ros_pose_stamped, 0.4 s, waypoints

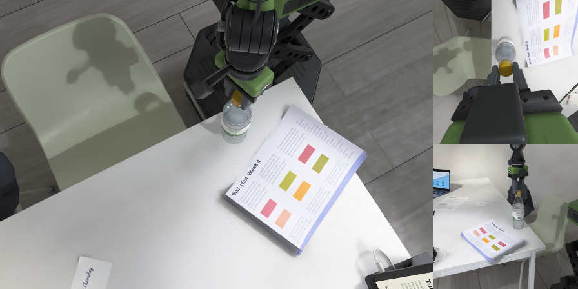R 311 342 960, 0 0 -100, -30 95 0, 30. Camera 515 605 1671, -16 -26 -95, -88 47 1
pose: {position: {x: 0.3112, y: 0.3420, z: 0.9597}, orientation: {x: -0.151, y: 0.989, z: -0.001, w: 0.002}}
gripper: {position: 0.0304}

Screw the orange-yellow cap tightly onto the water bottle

pose: {position: {x: 0.3103, y: 0.3413, z: 0.9533}, orientation: {x: 0.177, y: 0.984, z: 0.002, w: 0.003}}
gripper: {position: 0.0001}
